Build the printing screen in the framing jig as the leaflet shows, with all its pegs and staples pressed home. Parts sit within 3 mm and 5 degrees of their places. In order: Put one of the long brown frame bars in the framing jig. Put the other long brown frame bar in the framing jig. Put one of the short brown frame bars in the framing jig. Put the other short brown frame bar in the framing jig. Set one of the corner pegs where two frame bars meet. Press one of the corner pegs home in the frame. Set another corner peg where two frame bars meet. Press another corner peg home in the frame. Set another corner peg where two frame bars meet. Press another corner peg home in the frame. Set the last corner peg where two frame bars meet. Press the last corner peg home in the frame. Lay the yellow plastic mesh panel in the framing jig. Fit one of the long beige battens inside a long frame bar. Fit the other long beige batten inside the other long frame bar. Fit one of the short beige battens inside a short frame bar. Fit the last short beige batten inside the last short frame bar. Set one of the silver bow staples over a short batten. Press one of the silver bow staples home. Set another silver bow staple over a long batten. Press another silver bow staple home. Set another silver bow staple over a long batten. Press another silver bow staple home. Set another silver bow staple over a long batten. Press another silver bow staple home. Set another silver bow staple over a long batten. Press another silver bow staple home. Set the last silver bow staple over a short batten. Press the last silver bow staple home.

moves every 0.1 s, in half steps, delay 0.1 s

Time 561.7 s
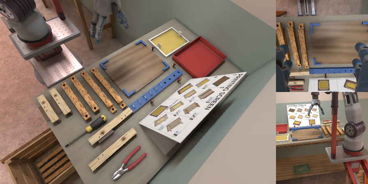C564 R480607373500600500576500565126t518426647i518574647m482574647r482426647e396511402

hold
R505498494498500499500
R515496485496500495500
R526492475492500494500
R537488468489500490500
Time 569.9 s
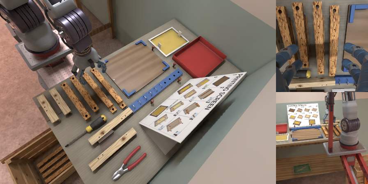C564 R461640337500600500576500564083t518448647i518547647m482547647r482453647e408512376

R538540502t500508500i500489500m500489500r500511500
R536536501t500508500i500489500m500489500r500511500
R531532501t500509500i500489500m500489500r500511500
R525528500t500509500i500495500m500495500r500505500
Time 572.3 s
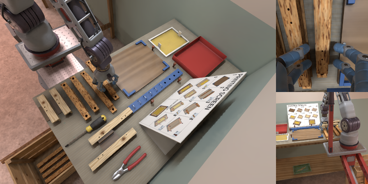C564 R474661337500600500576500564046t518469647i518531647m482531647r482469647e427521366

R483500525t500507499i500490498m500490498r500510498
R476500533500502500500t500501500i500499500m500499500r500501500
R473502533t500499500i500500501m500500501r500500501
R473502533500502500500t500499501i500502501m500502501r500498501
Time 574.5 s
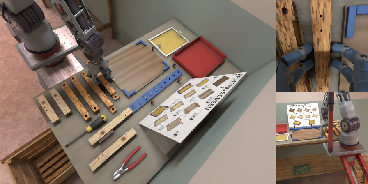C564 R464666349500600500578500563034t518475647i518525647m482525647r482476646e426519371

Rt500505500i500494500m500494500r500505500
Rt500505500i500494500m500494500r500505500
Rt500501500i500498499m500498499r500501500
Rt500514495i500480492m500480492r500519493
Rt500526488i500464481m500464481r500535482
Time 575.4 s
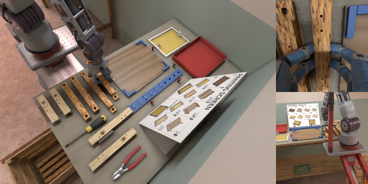C564 R464666349500600500578500563023t518481646i518520646m482520646r482481646e426520370

Rt500528485i500459476
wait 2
R500484500t500529485i500458476m500459476r500540477
R501466498i500458475m500458475r500540476
R501446498
R503438499500498500500
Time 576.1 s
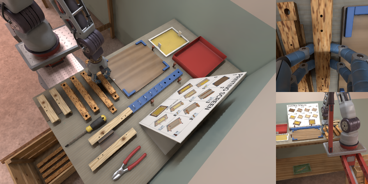C564 R464661349500600500578500563023t518481646i518520646m482520646r482481646e421517373

R514438503500488500500
R531452505500478500500
R542472506502470501500
R549490505502468501500
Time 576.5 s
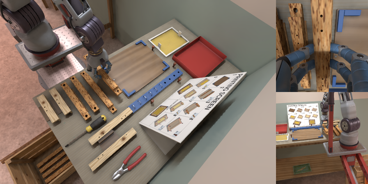C564 R468650350500600500571500571023t518481646i518520646m482520646r482481646e416514377

R550498504500466500500
R549500505500464500500
R547500505500466500500
R547500505501466498500
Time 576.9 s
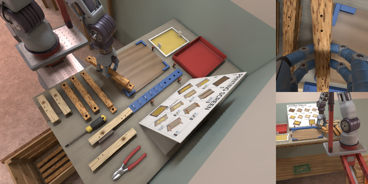C564 R479650351499600501551500586023t518481646i518520646m482520646r482481646e423517377

R547498505499466497500
R547498505498464499500
R548500507500464500500
R546500506501466498500
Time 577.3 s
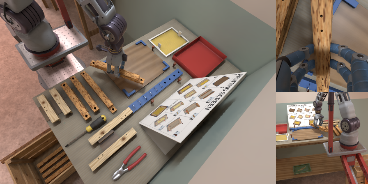C564 R489650352500600500527500596023t518481646i518520646m482520646r482481646e428519376

R547500505501466498500
R549498505500466500500
R548498507500466500500
R548498507500466500500
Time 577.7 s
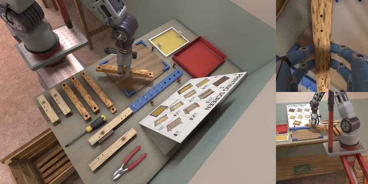C564 R499650353500600500502500600023t518481646i518520646m482520646r482481646e435523376

R548498507500466500500
R549498505499466497500
R548500503499466497500
R549502501500464500500
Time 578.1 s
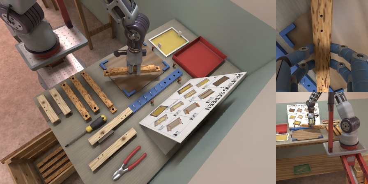C564 R509649354500600500477500597023t518481646i518520646m482520646r482481646e440527376

R549506501500464500500
R549510501500466500500
R546514502500470500500
R542514502501472498500
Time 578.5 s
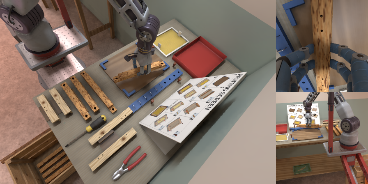C564 R519651355500600500453500589023t518481646i518520646m482520646r482481646e448532376

R538510502501474498500
R531508501500478500500
R524508501498484499500
R518506500499488497500
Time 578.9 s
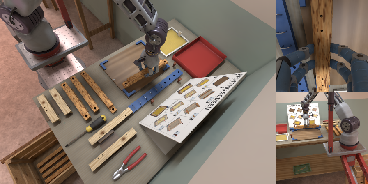C564 R527654355500600501439499579023t518481646i518520646m482520646r482481646e453537375

R511504501
R503500499500498500500
R500498500
hold
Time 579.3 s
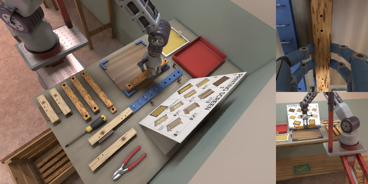C564 R529654355500600500435500576023t518481646i518520646m482520646r482481646e454537375

hold
R500506500
R499514497
R500520496500498500500
R500522496
